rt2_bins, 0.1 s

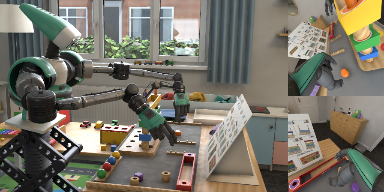R 638 -304 153, 41 28 -87, 56 -83 0, 66, tips 15 6 124, 23 87 125, 6 87 126, -10 40 66, -21 39 59. L 651 219 95, -1 0 -100, -26 97 0, 34, tips 15 -13 124, 15 -80 125, 6 -44 74, -10 -40 66, -21 -39 60. Base. Camera 730 -1541 549, -14 97 -19, 99 15 1

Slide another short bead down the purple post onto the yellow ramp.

0 128 120 115 128 128 127 79 128 128 128 128 128 128 128 128 128 128 128 128 128 128 128 128 127 122 129 128 128 164 128 128 128 128 128 128 128 128 128 128 128 128 128 128 128 128 128 128
